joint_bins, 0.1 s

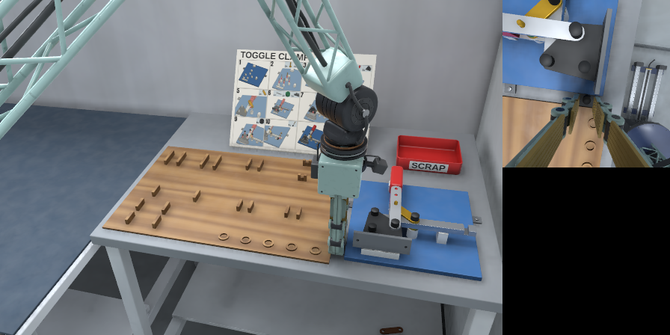R joints 76 49 101 0 30 46, 226 -769 24, 0 0 -100, -84 54 0, 30. Torso joints 154. Base. Camera -472 -406 744, 81 -20 -55, -28 -96 -6

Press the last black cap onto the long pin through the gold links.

128 128 128 128 128 128 1 128 128 128 128
